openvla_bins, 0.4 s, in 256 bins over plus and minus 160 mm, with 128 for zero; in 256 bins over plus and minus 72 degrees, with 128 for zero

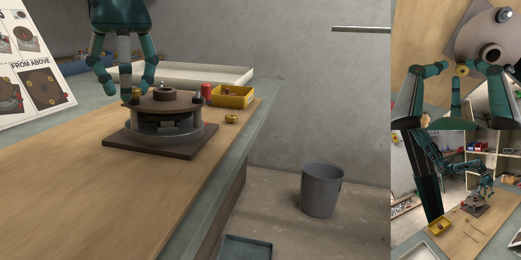R -119 -70 549, -2 94 34, 96 11 -25, 39, tips 0 -26 152, 27 16 154, -22 13 153. Base. Camera 237, 2 -94 -34

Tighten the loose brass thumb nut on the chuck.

127 126 132 125 207 156 41 128 128 128 127 127 127 128 128 128 128 128 128
